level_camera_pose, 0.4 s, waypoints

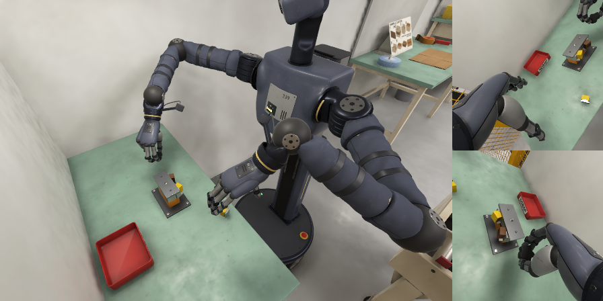R -271 596 629, 0 100 0, -19 0 -98, 24, tips 15 30 124, 24 66 125, 5 70 125, -10 43 56, -22 41 51. L 18 474 340, 0 100 0, 98 0 20, 96, tips 15 12 123, 21 -106 124, 4 -106 125, -13 -107 122, -28 -104 102. Base. Camera 737, -1 68 74, 100 1 0
R432649407500600500481500402024t500500500i500500500m500500500r500500500l500500500 L505619335500600500598500520096t500500500i500500500m500500500r500500500l500500500 B500500500

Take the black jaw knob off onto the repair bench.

R431657413500600500437500422009t501512497i498494498m500494498 L504619335
